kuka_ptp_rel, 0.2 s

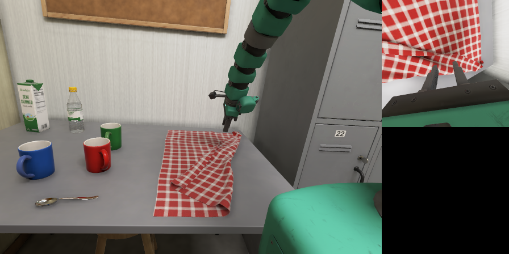R joints -11 19 4 20 -11 7 107, 734 75 111, 37 3 -93, 92 -10 37, 36. Torso joints 341. Camera -80 302 362, 95 -9 -31, -7 -99 8

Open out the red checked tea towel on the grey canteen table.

PTP_REL {A1 -1.17, A2 -0.78, A3 -1.10, A4 0.84, A5 -0.51, A6 0.98, A7 -2.77}
